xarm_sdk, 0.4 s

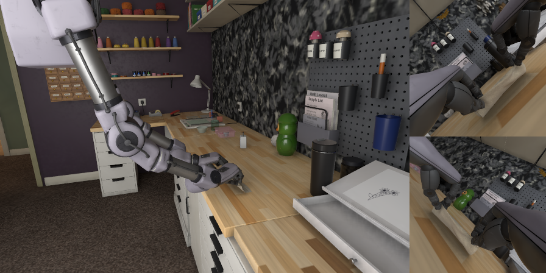R 558 -54 53, 68 13 -73, 67 29 68, 0, tips 14 40 125, 21 53 126, 5 51 125, -12 41 59, -27 39 53. L 573 70 44, 67 -15 -72, -66 31 -68, 0, tips 15 -39 125, 21 -53 126, 5 -50 125, -12 -41 59, -27 -39 53. Base. Camera 76 -855 495, 38 89 -26, 91 -40 -4
right.set_servo_cartesian([558.2, -53.8, 52.6, 136.8, 6.0, 107.3])
right.set_gripper_position(0)
right.move_thumb(14.2, 40.0, 125.0)
right.move_index(20.9, 52.6, 126.1)
right.move_middle(5.0, 51.4, 125.2)
right.move_ring(-11.6, 41.3, 59.1)
right.move_little(-27.5, 39.2, 53.3)
left.set_servo_cartesian([572.8, 69.7, 43.7, -136.7, 6.4, -108.9])
left.set_gripper_position(0)
left.move_thumb(15.1, -39.3, 125.0)
left.move_index(20.9, -52.8, 126.2)
left.move_middle(5.0, -50.4, 125.2)
left.move_ring(-11.6, -41.4, 59.2)
left.move_little(-27.4, -38.7, 53.3)
base.move(0.0, 0.0, 0.0)

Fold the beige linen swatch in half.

right.set_servo_cartesian([518.7, -54.5, 33.7, 136.9, 5.9, 107.3])
right.move_thumb(15.2, 49.0, 122.2)
right.move_index(20.8, 47.0, 124.4)
right.move_middle(5.0, 49.2, 124.4)
right.move_ring(-11.5, 41.3, 59.0)
right.move_little(-27.2, 38.9, 53.6)
left.set_servo_cartesian([535.8, 71.1, 29.9, -136.6, 6.3, -108.9])
left.move_thumb(15.6, -47.4, 122.0)
left.move_index(20.8, -46.7, 124.6)
left.move_middle(5.0, -48.0, 123.8)
left.move_ring(-11.5, -41.4, 59.1)
left.move_little(-27.4, -38.8, 53.2)
